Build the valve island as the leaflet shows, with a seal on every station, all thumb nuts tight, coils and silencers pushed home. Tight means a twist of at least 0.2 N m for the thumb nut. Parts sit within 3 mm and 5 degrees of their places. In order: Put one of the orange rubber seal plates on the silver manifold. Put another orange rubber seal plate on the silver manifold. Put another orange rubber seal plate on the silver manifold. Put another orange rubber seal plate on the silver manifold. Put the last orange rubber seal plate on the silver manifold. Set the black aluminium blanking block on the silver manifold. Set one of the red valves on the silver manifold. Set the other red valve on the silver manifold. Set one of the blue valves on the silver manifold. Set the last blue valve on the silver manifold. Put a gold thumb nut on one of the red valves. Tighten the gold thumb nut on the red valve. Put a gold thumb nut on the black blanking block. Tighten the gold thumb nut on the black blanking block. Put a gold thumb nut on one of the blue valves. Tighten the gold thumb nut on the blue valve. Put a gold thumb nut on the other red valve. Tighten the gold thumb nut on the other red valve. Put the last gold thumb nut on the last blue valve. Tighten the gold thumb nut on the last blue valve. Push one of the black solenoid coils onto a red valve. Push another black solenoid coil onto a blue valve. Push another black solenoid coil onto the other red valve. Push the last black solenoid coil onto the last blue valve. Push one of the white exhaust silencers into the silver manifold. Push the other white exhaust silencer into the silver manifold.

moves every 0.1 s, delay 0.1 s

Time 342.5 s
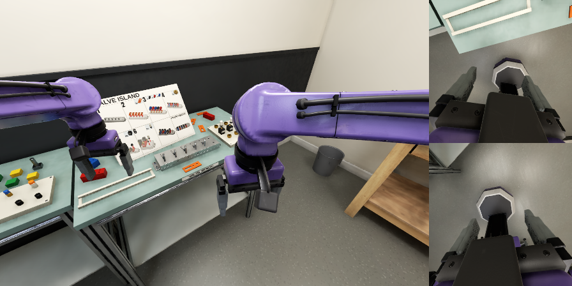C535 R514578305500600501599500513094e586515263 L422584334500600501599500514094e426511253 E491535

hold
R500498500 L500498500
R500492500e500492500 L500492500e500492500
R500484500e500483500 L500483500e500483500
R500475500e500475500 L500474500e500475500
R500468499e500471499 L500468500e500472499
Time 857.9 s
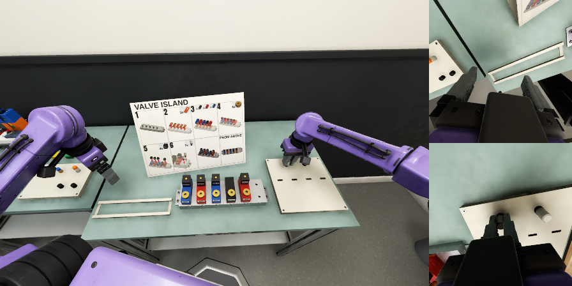C549 R574642350501600501600499502016e605566274 L406616322500600501583501444091e368592254 E514549

R500489501
R500483500
R501478499
R500474497
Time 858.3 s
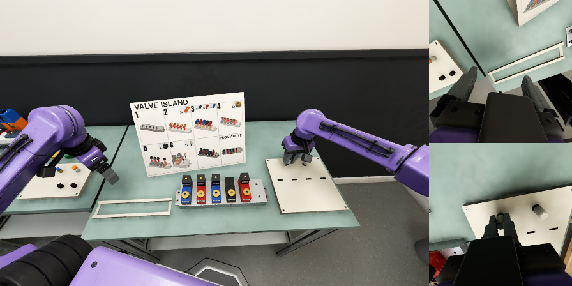C549 R574638350501600501600499502016e606564274 L406616322500600501583501444091e368592254 E514549

R496472494
R485473486e504486493
R472476478
R461481470
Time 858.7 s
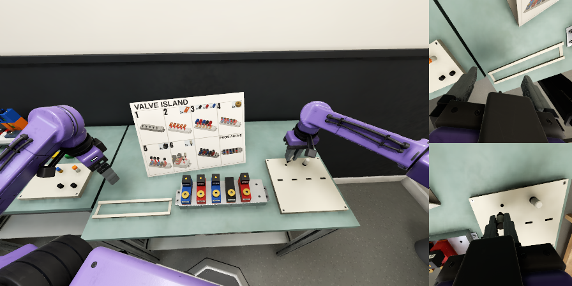C549 R570629347501600501600499502016e607559272 L406616322500600501583501444091e368592254 E514549

R455485467
R455491467e498488498
R458497468
R462503470
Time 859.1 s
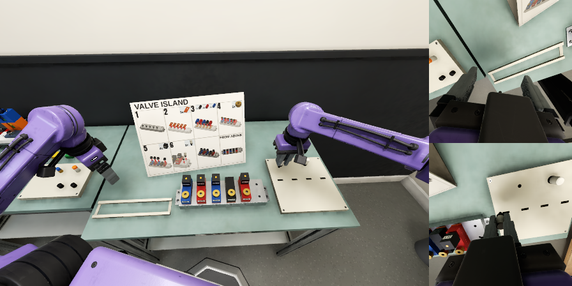C549 R556625337501600501600499502016e606555271 L406616322500600501583501444091e368592254 E514549

R465505471
R467507475
R469507479e493499506
R473508485
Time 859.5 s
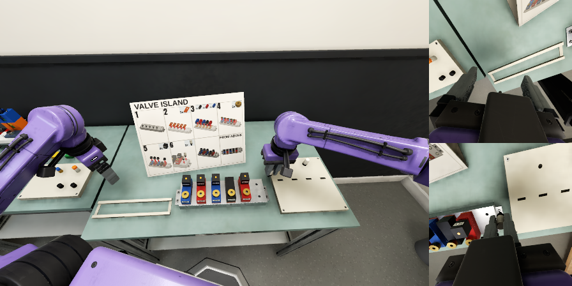C549 R545627328501600501600499502016e604552272 L406616322500600501583501444091e368592254 E514549

R478509490
R484509495
R488509497
R492508499
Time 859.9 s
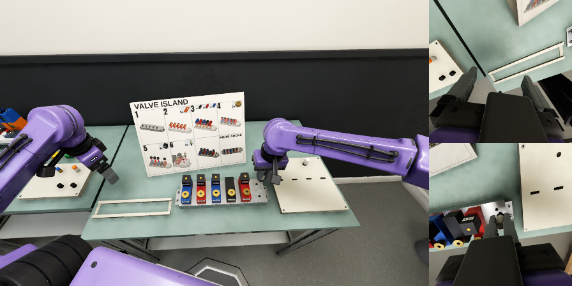C549 R539630326501600501600499502016e602553274 L406616322500600501583501444091e368592254 E514549

R495506500
hold
hold
hold
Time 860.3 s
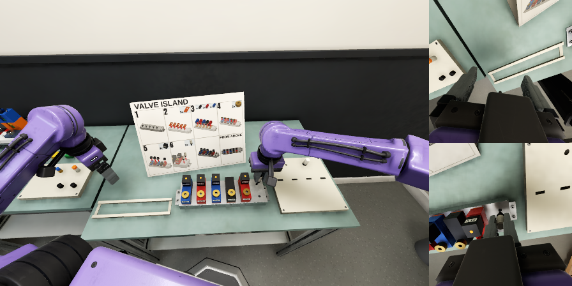C549 R538632326501600501600499502016e601554275 L406616322500600501583501444091e368592254 E514549

hold
R500501500
R500503500
R501506500
R501508499
R500509499
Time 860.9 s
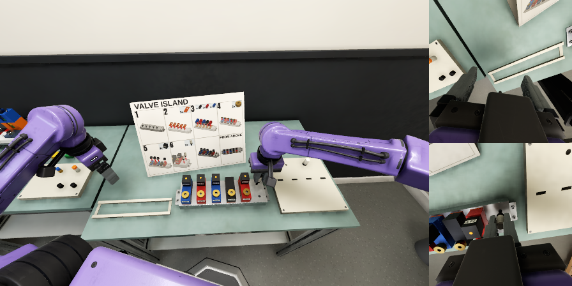C549 R538633326501600501600499502016e601554275 L406616322500600501583501444091e368592254 E514549

R500510499
R500509500
R500507500
R500506500
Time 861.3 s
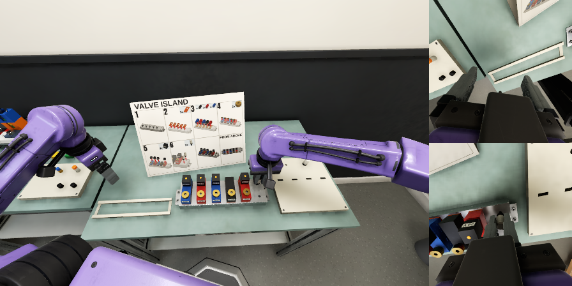C549 R538636326501600501600499502016e600555276 L406616322500600501583501444091e368592254 E514549

hold
hold
hold
R500503499
R500505500
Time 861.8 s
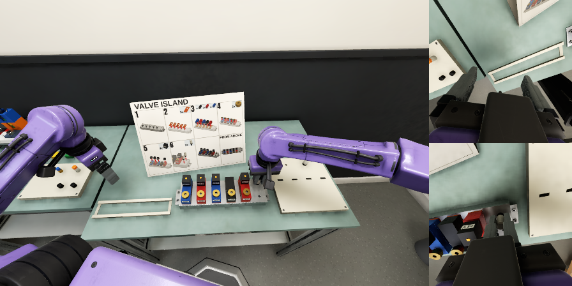C549 R537636326501600501600499502016e600555276 L406616322500600501583501444091e368592254 E514549

R500508499e501508501
R500509499
R500509499
R500511499
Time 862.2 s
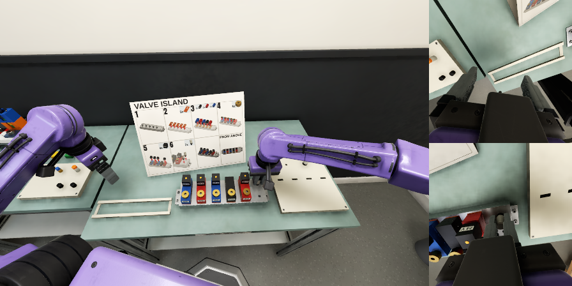C549 R537637326501600502600499502016e600557277 L406616322500600501583501444091e368592255 E514549

R500511500
R500512500
hold
R500510500
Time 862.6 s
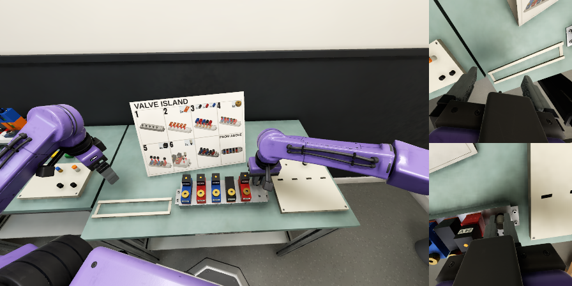C549 R537638326501600501600499502016e600557277 L406616323500600501583501444091e368592255 E514549

hold
hold
R500507499
R501504499
R501502499
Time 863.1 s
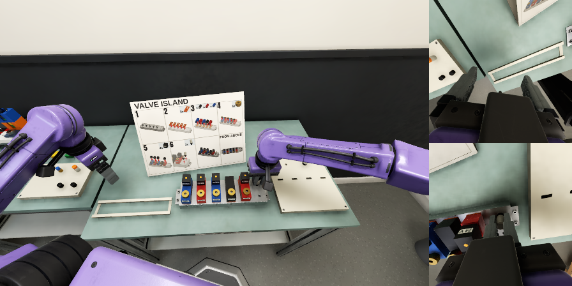C549 R537638326501600502600499502016e600557277 L406616323500600501583501444091e368592255 E514549

R501500500
R501498499
R501497499
hold
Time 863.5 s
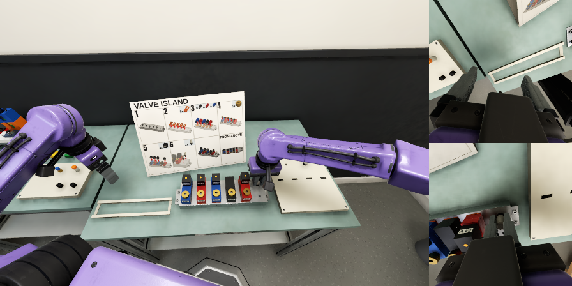C549 R538638326501600501600499502016e600557276 L406615322500600501583501444091e368592254 E514549

hold
hold
R500497499500500500514
R500497499500500500512
hold
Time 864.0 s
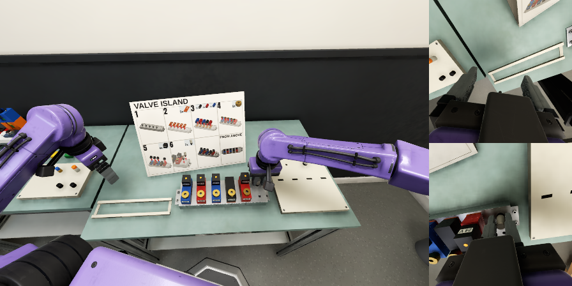C549 R537638326501600501600499502029e600557276 L406616322500600501583501444091e368592254 E514549

R501499500
hold
hold
R500500500
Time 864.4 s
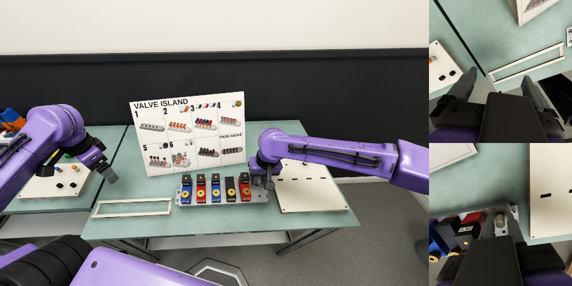C549 R538637326501600501600499502028e601556276 L406616322500600501583501444091e368592254 E514549

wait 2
R500495500
R500490499
R500484499
R501481500500500500505e502493497
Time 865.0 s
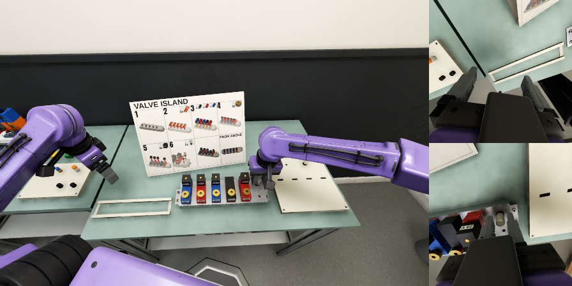C549 R538636326501600501600499502028e600555276 L406616322500600501583501444091e368592254 E514549

R505481502
R513484505
R528487511
R543490517e518503485
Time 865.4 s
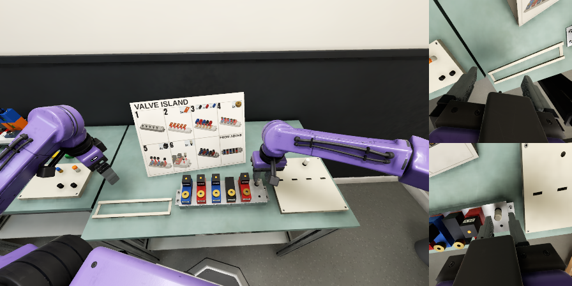C549 R541630327501600501600499502033e603554274 L406616322500600501583501444091e368592254 E514549

R554493522
R558496525500500500505
R559498526e515510488
R557499527500500500497
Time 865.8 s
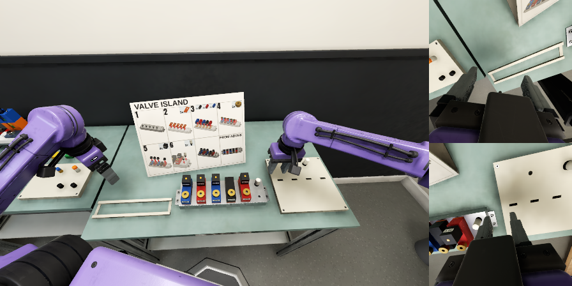C549 R559628335500600501600500502038e608556269 L406616322500600501583501444091e367592254 E514549

R556500526
R554501525
R552502523e504510498
R549503522
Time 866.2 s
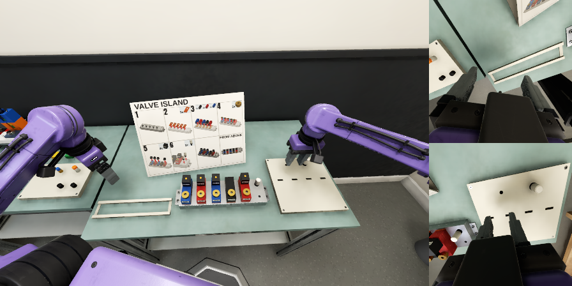C549 R576628343500600501600500502035e611558267 L406616322500600501583501444091e368592254 E514549

R544506522
R540510521
R533516517
R525520512500500499500
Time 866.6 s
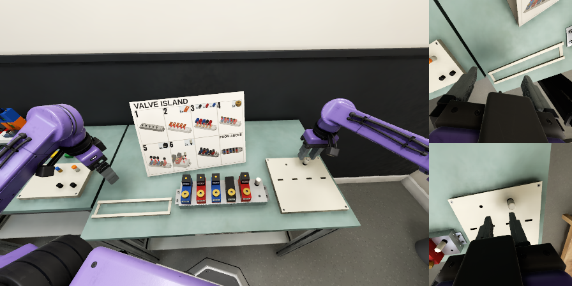C549 R588630349500600500600500502035e611560268 L406615322500600501583501444091e367592254 E514549

R516520507e499514505
R508519504
R503518502
R501518501
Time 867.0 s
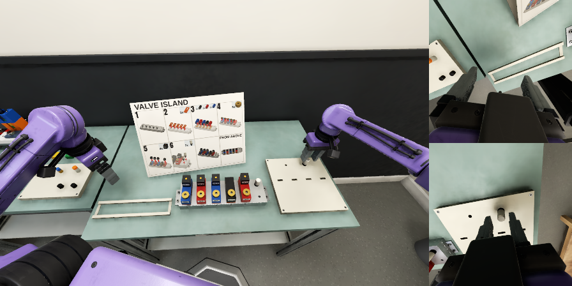C549 R594638351500600500600500502035e610567270 L406617322500600501583501444091e368593254 E514549

R500516500
R500513500
R500509500
R501506500
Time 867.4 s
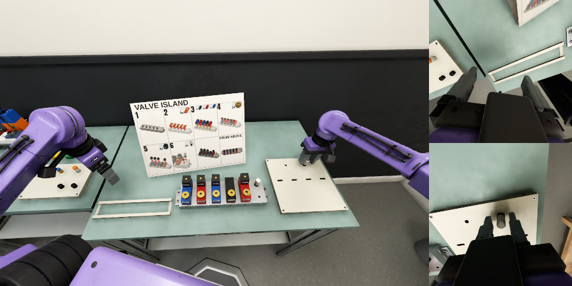C549 R594643351501600500600499502035e610569270 L406617322500600501583501444091e368593254 E514549

hold
R500502500
hold
hold
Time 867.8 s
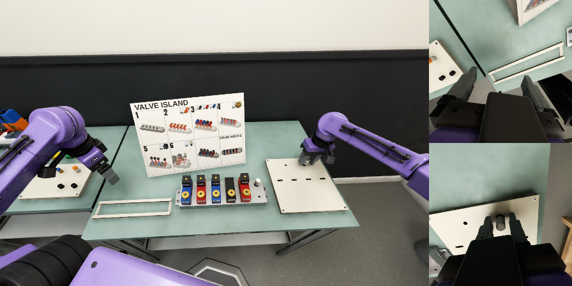C549 R594644351501600501600499502035e610569270 L406617322500600501583501444091e368593254 E514549

hold
R500499499500500500492
R500498499500500500465
R501497499
R501498500
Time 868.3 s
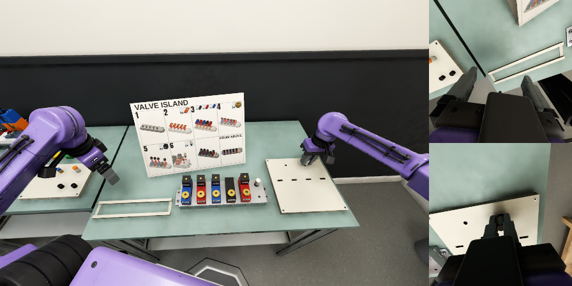C549 R594643351501600500600499502016e610569270 L406617322500600501583501444091e368593254 E514549

hold
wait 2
R500499500
R500497500
R500493500
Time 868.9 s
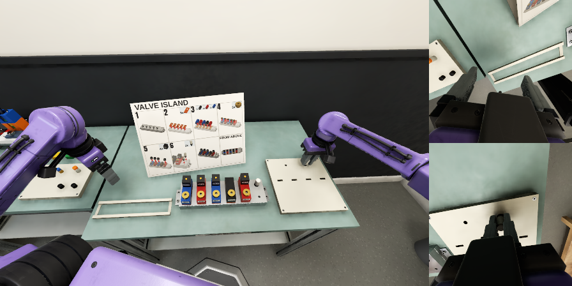C549 R594643351501600500600499502016e610568270 L406617322500600501583501444091e368593254 E514549

R500488500
R500481501
R499476500
R498474499e501491497
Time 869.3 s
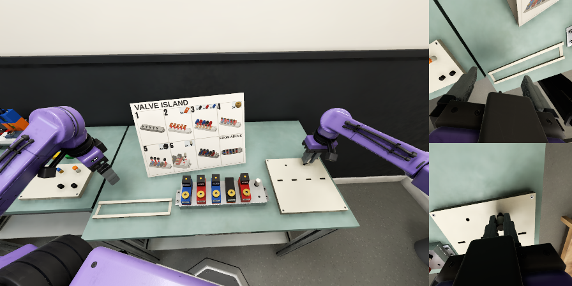C549 R594638351501600501600499502016e610566270 L406617322500600501583501444091e368593254 E514549

R496475497
R488479489
R478482481
R465486471
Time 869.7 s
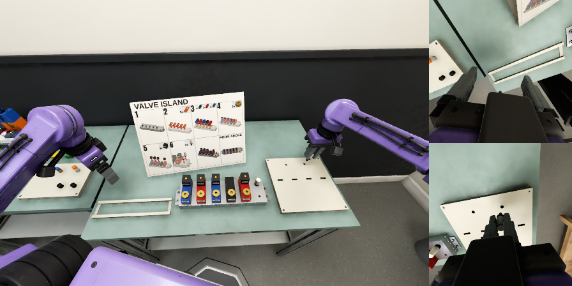C549 R591630349501600501600499502016e611562267 L406616322500600501583501444091e368592254 E514549

R455488464e509488485
R449490460
R447492460
R450495463
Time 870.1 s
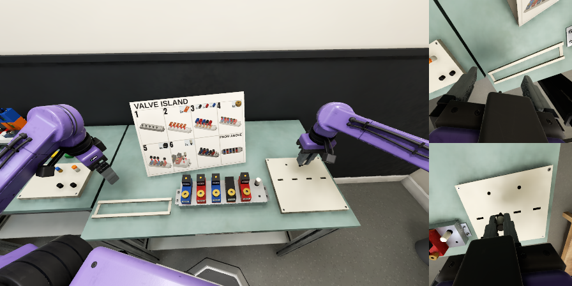C549 R576625337501600501600499502016e614557263 L406615322500600501583501444091e367592255 E514549

R453498467e499492499
R457501469
R459502471
R462503472
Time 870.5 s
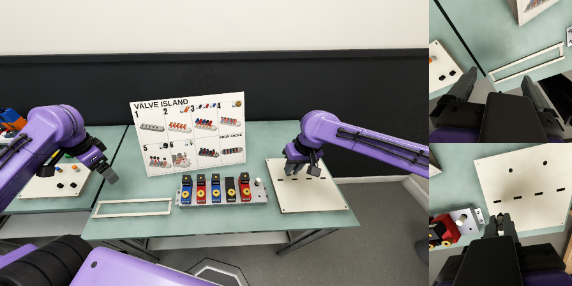C549 R561626327501600501600499502016e613554263 L406616322500600501583501444091e368592254 E514549

R463503473
R465504475e493496507
R467504477
R470505481
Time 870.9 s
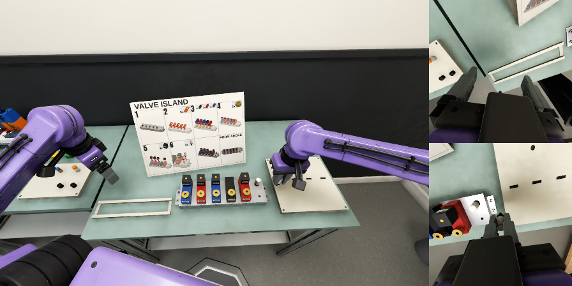C549 R550627319501600501600499502016e611552265 L406616322500600501583501444091e368592254 E514549

R472505485
R476506489
R480507493
R484508495
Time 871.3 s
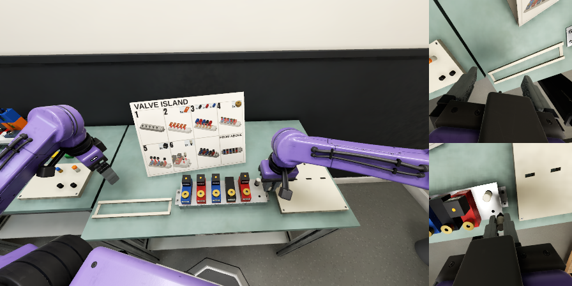C549 R541629315501600501600499502016e607551268 L406616322500600501583501444091e368592254 E514549

R488508496e495505508
R492507497
R495506498
hold
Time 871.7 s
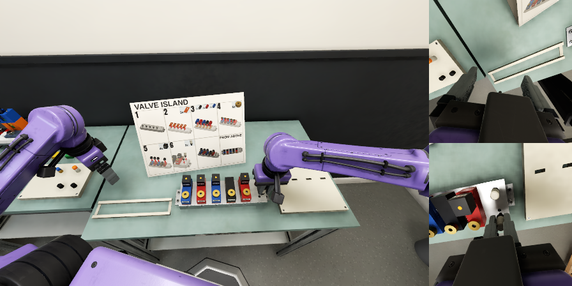C549 R538632314501600500600499502016e606553270 L406616322500600501583501444091e368592254 E514549

hold
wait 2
R500501500
R500503500
R500506500
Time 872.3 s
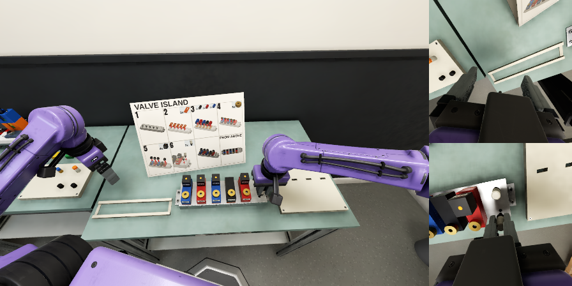C549 R538632314501600501600499502016e606553271 L406616322500600501583501444091e368592254 E514549

R500509499
R500510499
R500510499
R500508500
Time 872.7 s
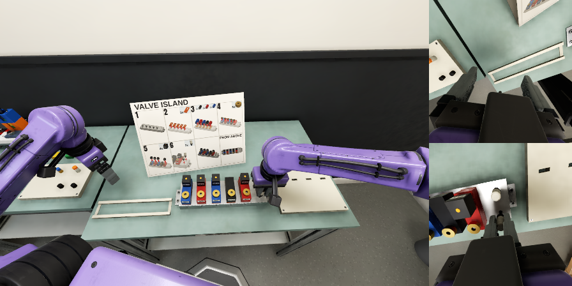C549 R538635314501600500600499502016e605554271 L406616322500600501583501444091e368592254 E514549

R500506501
R500505501
hold
hold
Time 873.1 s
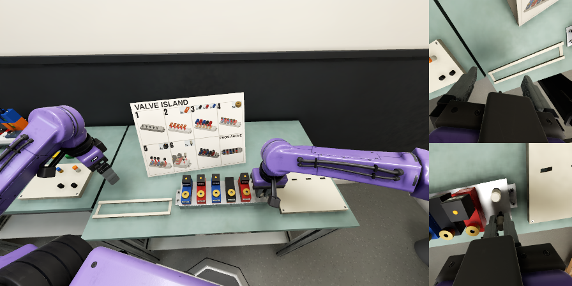C549 R538636314501600501600499502016e605555272 L406616323500600501583501444091e368593255 E514549

hold
R501501501
R501498501
R501496501
R502494502
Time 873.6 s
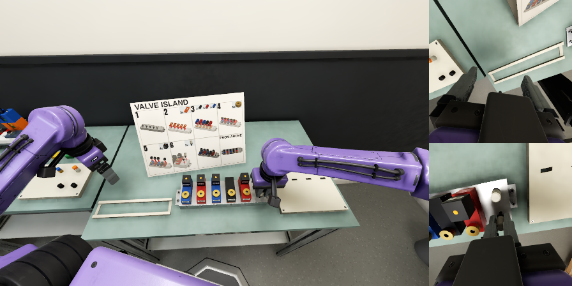C549 R538636314501600500600499502016e605554272 L406616322500600501583501444091e368592254 E514549

hold
R501497501
R500501500
R500504500
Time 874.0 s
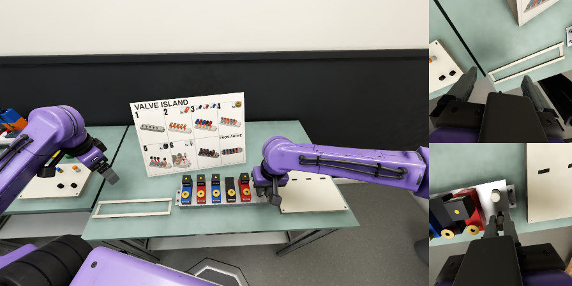C549 R538634314501600501600499502016e605554271 L406616322500600501583501444091e368592254 E514549

R500504500
R500504500
Re501505500
hold
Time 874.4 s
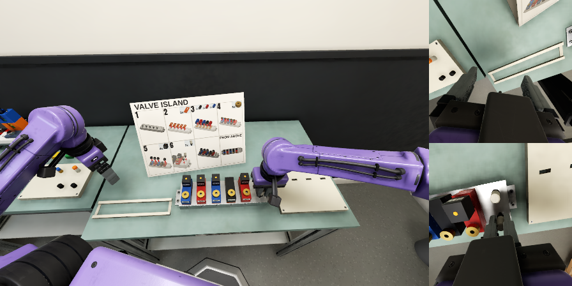C549 R538636314501600500600499502016e605554272 L406616322500600501583501444091e368592254 E514549

hold
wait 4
R499501500
R499502500
R500503500
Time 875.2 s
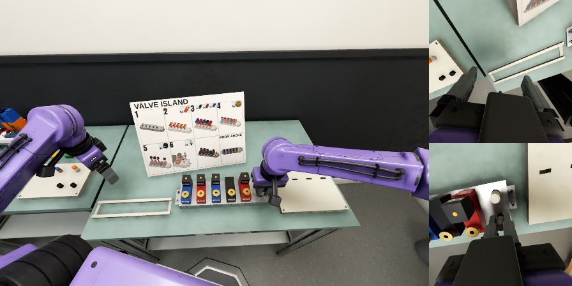C549 R538635314501600500600499502016e605555272 L406616322500600501583501444091e368592254 E514549

R500504500
R500504500
hold
R500503500
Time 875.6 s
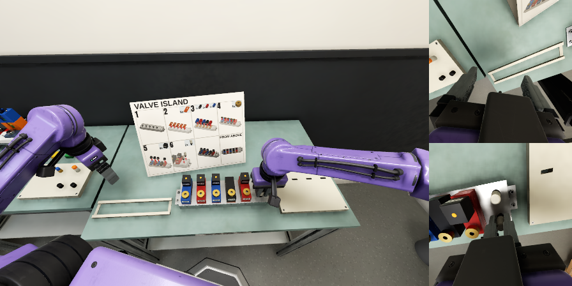C549 R538636314501600500600499502016e605555272 L406616322500600501583501444091e368592254 E514549

hold
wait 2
R500503501
R500505501
R500508501
